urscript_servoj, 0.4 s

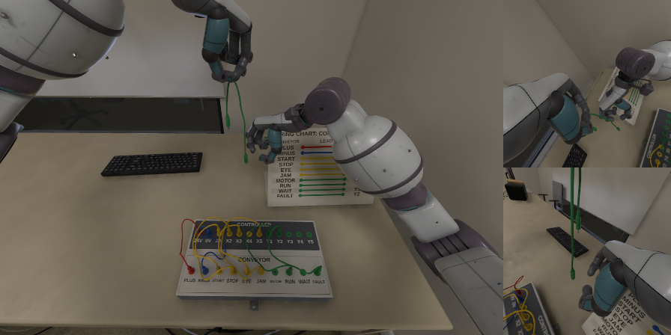R joints 73 33 -35 118 65 -84 31, 653 -18 248, -20 31 -93, 83 56 0, 12, tips 24 35 133, 26 81 135, 9 54 93. L joints 112 38 -51 117 77 -95 37, 645 43 477, 0 0 -100, -81 58 0, 0, tips 24 -48 134, 28 -65 135, 9 -56 79. Torso joints 415. Base. Head 0 45. Camera 225 0 629, 71 0 -71, 0 -100 0
servoj([1.2749, 0.5749, -0.6037, 2.0548, 1.1266, -1.4681, 0.5361]) # right
rq_move(229) # right
set_thumb([0.024, 0.035, 0.133]) # right
set_index([0.026, 0.081, 0.135]) # right
set_middle([0.009, 0.054, 0.093]) # right
servoj([1.9633, 0.6622, -0.8961, 2.0443, 1.3408, -1.6516, 0.6434]) # left
rq_move(255) # left
set_thumb([0.024, -0.048, 0.134]) # left
set_index([0.028, -0.065, 0.135]) # left
set_middle([0.009, -0.056, 0.079]) # left
set_torso([0.415])
set_base([0.000, 0.000, 0.0000])
set_head([-0.0009, 0.7868])

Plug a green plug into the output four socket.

set_thumb([0.024, 0.034, 0.133]) # right
set_index([0.027, 0.082, 0.135]) # right
set_thumb([0.024, -0.052, 0.132]) # left
set_index([0.029, -0.061, 0.133]) # left
set_base([-0.006, 0.001, -0.0001])
